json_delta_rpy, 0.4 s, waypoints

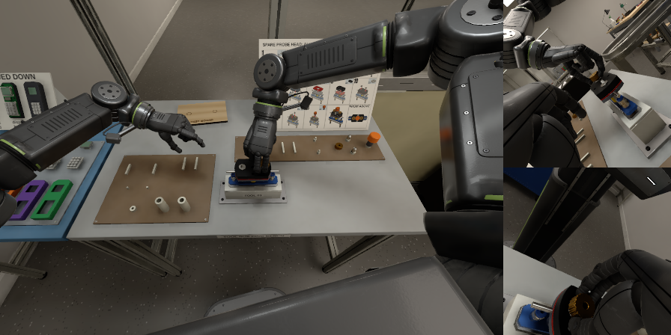R 420 -117 136, 0 -1 -100, -86 51 -1, 19, tips 12 24 104, 20 56 105, 5 55 105, -8 34 53, -18 33 48. L 518 61 133, -15 -40 -90, 32 84 -43, 46, tips 12 1 103, 13 -79 103, 5 -36 62, -8 -33 55, -18 -32 50. Base. Head -13 53. Camera 128 -16 535, 58 -14 -80, -23 -97 0

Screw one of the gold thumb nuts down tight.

{"right": {"position": {"x": -0.6, "y": -1.7, "z": 0.4}, "rotation": {"roll": 0.1, "pitch": 0.0, "yaw": -58.3}, "grip": 0.05, "thumb": {"thumb_x": 3.2, "thumb_y": 19.2, "thumb_z": -6.4}, "index": {"index_x": -1.0, "index_y": -8.1, "index_z": -1.7}, "middle": {"middle_x": 0.0, "middle_y": -10.0, "middle_z": -3.0}, "ring": {"ring_x": 0.0, "ring_y": 0.0, "ring_z": -2.0}, "little": {"little_x": 0.5, "little_y": 0.0, "little_z": -2.4}}, "left": {"position": {"x": -0.6, "y": -0.3, "z": 0.5}, "rotation": {"roll": 0.1, "pitch": 0.0, "yaw": 0.0}, "thumb": {"thumb_x": 0.6, "thumb_y": -0.8, "thumb_z": 0.5}, "index": {"index_x": 0.1, "index_y": 0.6, "index_z": 0.0}, "middle": {"middle_x": 0.0, "middle_y": 0.0, "middle_z": 0.1}, "ring": {"ring_x": -0.1, "ring_y": -0.1, "ring_z": -0.6}, "little": {"little_x": 0.2, "little_y": 0.1, "little_z": -0.1}}, "base": {"forward": 0.2, "left": 0.2, "turn_left": 0.0}, "head": {"pan": 0.1, "tilt": -0.1}}
